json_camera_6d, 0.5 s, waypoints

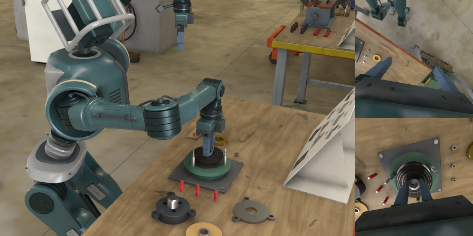R 98 101 1486, -2 90 44, 42 -39 82, 27. L 14 -291 1801, -2 90 44, 4 -44 90, 110. Base. Camera 822, 2 -90 -44
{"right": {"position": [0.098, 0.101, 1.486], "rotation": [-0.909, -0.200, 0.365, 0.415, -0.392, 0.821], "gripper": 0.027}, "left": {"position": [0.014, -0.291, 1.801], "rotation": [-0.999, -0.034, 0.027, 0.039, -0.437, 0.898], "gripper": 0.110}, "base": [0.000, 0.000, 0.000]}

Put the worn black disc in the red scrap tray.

{"right": {"position": [0.098, 0.092, 1.481], "rotation": [-0.910, -0.199, 0.365, 0.415, -0.393, 0.821], "gripper": 0.000}, "left": {"position": [0.014, -0.290, 1.801], "rotation": [-0.999, -0.034, 0.027, 0.039, -0.437, 0.898], "gripper": 0.110}, "base": [0.000, 0.000, 0.000]}
